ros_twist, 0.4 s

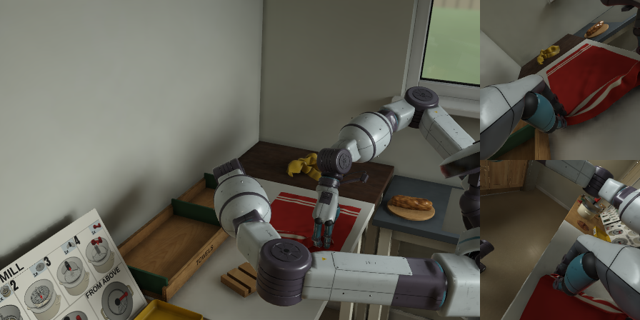R 573 1 905, 0 -2 -100, -6 100 -2, 0, tips 20 40 154, 29 60 154, 5 62 155. L 820 13 905, 0 -2 -100, -6 100 -2, 0, tips 21 -44 155, 30 -63 155, 6 -65 155. Base. Camera 142 1370 1803, 43 -81 -41, -88 -48 1

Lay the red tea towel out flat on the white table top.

right_twist: {linear: {x: 0.006, y: -0.086, z: -0.016}, angular: {x: -0.17, y: -0.01, z: 0.00}}
right_gripper: {position: 0.000}
right_thumb: {thumb_x: 0.000, thumb_y: 0.000, thumb_z: 0.000}
right_index: {index_x: 0.000, index_y: 0.000, index_z: 0.000}
right_middle: {middle_x: 0.000, middle_y: 0.000, middle_z: 0.000}
left_twist: {linear: {x: 0.005, y: -0.082, z: -0.016}, angular: {x: -0.18, y: -0.01, z: 0.00}}
left_gripper: {position: 0.000}
left_thumb: {thumb_x: 0.000, thumb_y: 0.000, thumb_z: 0.000}
left_index: {index_x: 0.000, index_y: 0.000, index_z: 0.000}
left_middle: {middle_x: 0.000, middle_y: 0.000, middle_z: 0.000}
cmd_vel: {linear: {x: 0.000, y: 0.000}, angular: {z: 0.000}}
